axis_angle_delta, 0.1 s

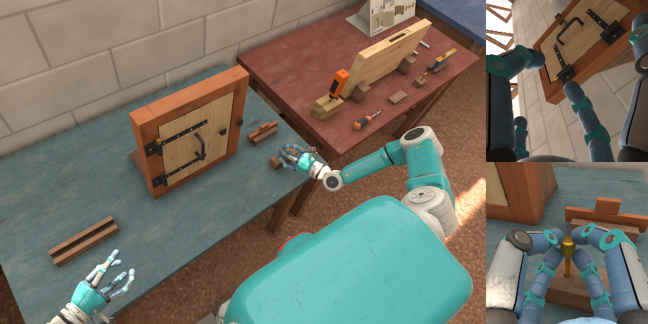R 498 -302 92, 94 32 -14, 14 -70 -70, 16, tips 0 -13 123, 14 0 123, 0 16 123, -14 0 124. L 365 350 202, 42 -90 -8, -4 7 -100, 126, tips 0 74 123, 35 0 123, 0 -75 123, -5 0 122. Camera 43 304 1078, 41 -38 -83, -54 -83 11

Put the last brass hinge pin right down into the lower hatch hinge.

right position: 0.2 0.6 3.7; rotation: -0.68 -0.50 0.53 0.1; gripper: 0.1; thumb: 0.0 0.5 -0.1; index: -0.8 0.0 -0.4; middle: 0.0 -0.8 -0.4; ring: 0.8 0.0 -0.4
left position: 0.0 0.0 0.0; thumb: 0.0 0.1 0.0; index: 0.0 0.0 0.0; middle: 0.0 0.1 0.0; ring: 0.0 0.0 0.0
